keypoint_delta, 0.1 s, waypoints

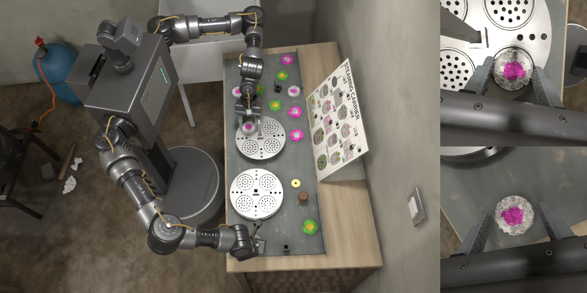R -72 1475 376, 9 93 35, 97 0 -24, 72. L -71 1428 867, -8 93 -35, -97 0 24, 57. Camera 1506, -12 87 47, 99 14 0

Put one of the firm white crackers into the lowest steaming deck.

R500504500500499501500499501 L500504499506501501495501503
